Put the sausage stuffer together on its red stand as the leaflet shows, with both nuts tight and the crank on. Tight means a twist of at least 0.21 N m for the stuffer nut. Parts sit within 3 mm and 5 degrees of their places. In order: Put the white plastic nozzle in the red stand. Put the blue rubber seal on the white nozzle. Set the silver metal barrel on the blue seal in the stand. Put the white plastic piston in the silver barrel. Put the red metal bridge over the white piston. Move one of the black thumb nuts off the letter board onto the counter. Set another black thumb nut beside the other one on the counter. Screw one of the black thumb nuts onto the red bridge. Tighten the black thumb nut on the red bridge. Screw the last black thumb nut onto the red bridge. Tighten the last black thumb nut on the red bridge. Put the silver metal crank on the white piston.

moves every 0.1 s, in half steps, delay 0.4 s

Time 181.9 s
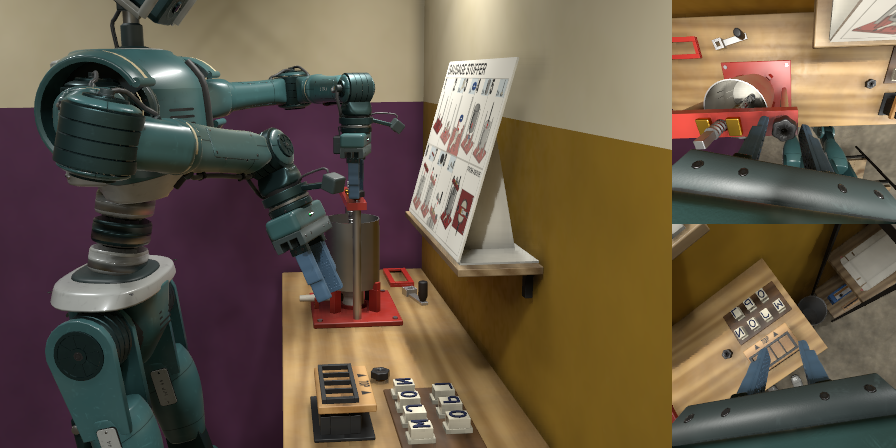C511 R497578505540591486466500406041e435516451 L511563629500600500485500401043e478509696

L502500501500440500500
L500500500500440500500
L500500500500440500500
L500500500500438500500
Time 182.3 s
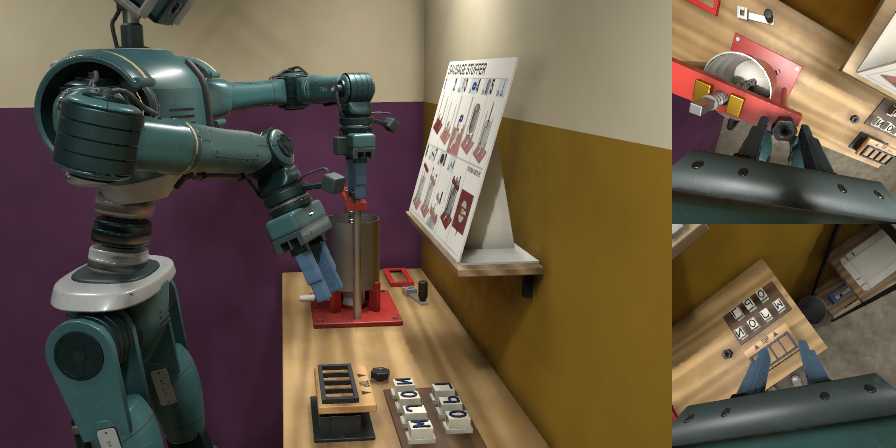C511 R497578505540591486466500406041e435516451 L511563629500600500531500405043e478510696

L500500500500438500500
L499500497500440500500
L499500497500440500500
L500500500500440500500
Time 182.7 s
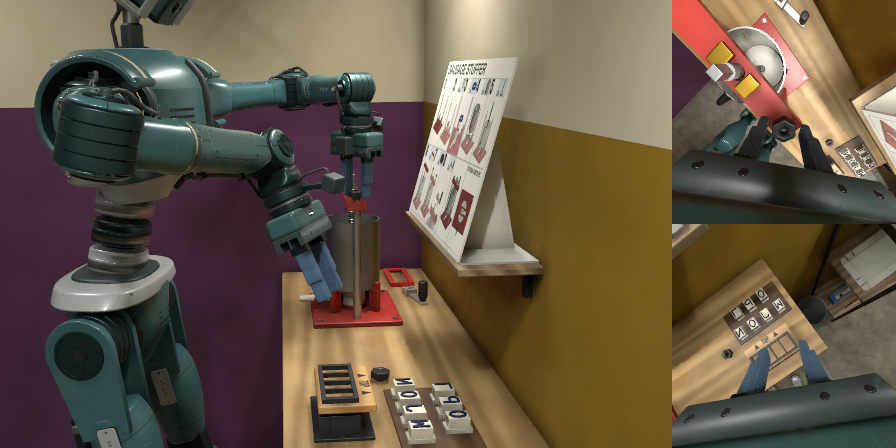C511 R497578505540591486466500406041e435516451 L511563628500600500575500433043e478510696

L500500500500440500500
L500500500500438500500
L500500500500438500500
L500500500500440500500
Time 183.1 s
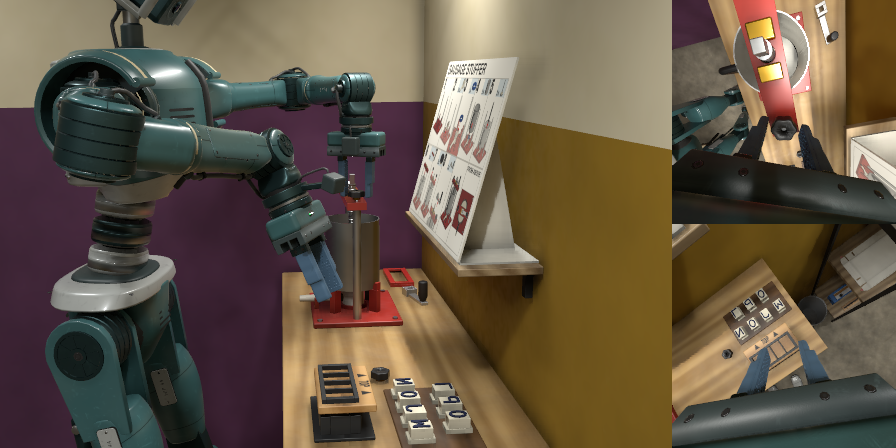C511 R497578505540591486466500406041e435516451 L511563628500600500596500474043e478511696

L500500500500440500500
L500500500500440500500
L500500500500438500500
L500500500500438500500
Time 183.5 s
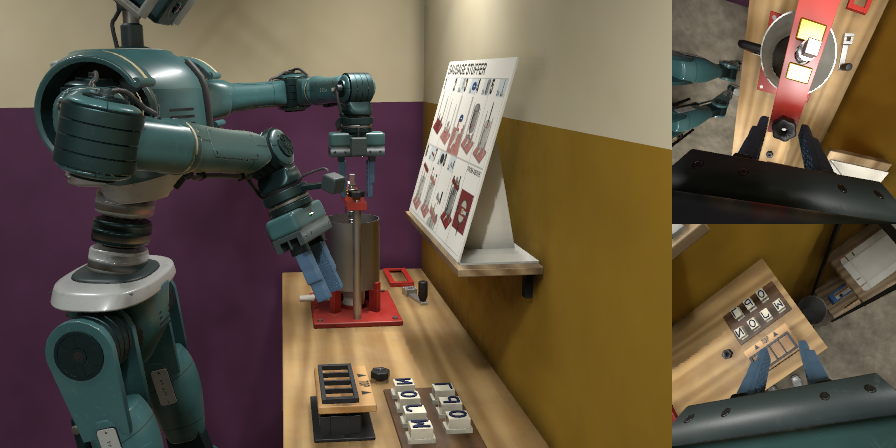C511 R497578505540591486466500406041e435516451 L512563628500600500598500520043e478511696

L500500500500440500500
L500500500500448500500
L500500500500470500500
hold
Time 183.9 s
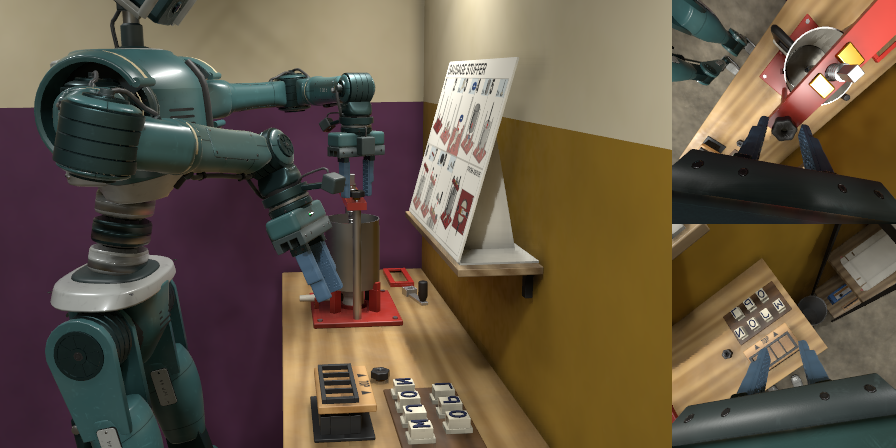C511 R497578505540591486466500406041e435516451 L512563628500600500582500557043e478511696

hold
hold
hold
hold
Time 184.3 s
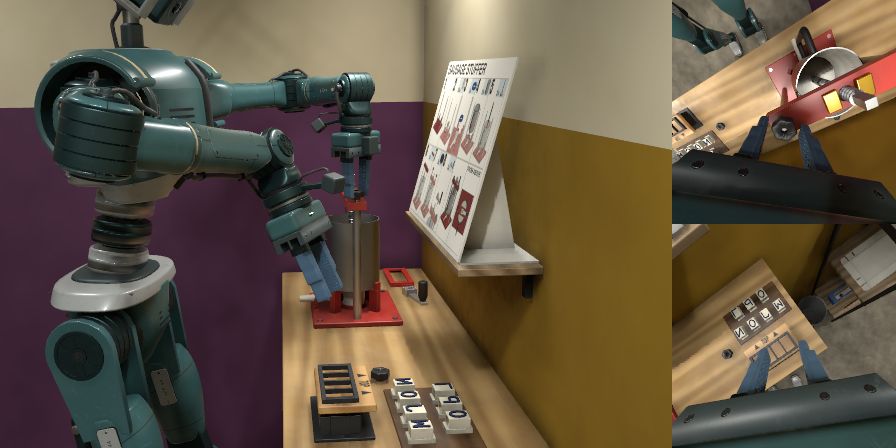C511 R497578505540591486466500406041e435516451 L512563628499600500561500579043e478511696

hold
L500500500500500500497
hold
L500500500500500500497
L499500502500500500497
L499500502500500500497
L500500500500500500497
L501500498500500500497
